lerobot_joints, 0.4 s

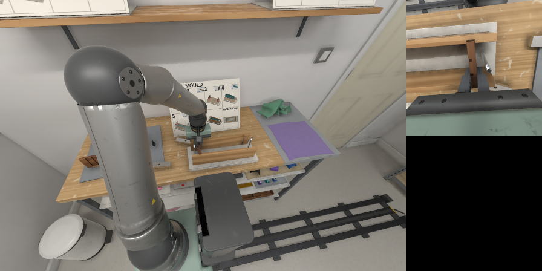R joints 88 20 -31 121 15 43 -38, -136 -378 953, 0 0 -100, 100 -1 0, 11. Torso joints 516. Base. Head -100 48. Camera -81 72 1526, -12 -66 -74, -98 17 0
{"j1.pos": 88.1, "j2.pos": 19.5, "j3.pos": -31.2, "j4.pos": 120.9, "j5.pos": 15.0, "j6.pos": 43.3, "j7.pos": -38.4, "grip.pos": 10, "t1.pos": 515.8, "forward.pos": 0.0, "left.pos": 0.0, "turn_left.pos": 0.0, "pan.pos": -100.0, "tilt.pos": 48.0}

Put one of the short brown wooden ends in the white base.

{"j1.pos": 88.3, "j2.pos": 20.0, "j3.pos": -31.0, "j4.pos": 121.1, "j5.pos": 15.5, "j6.pos": 42.6, "j7.pos": -38.8, "grip.pos": 0, "t1.pos": 515.8, "forward.pos": 0.0, "left.pos": 0.0, "turn_left.pos": 0.0, "pan.pos": -99.9, "tilt.pos": 48.0}
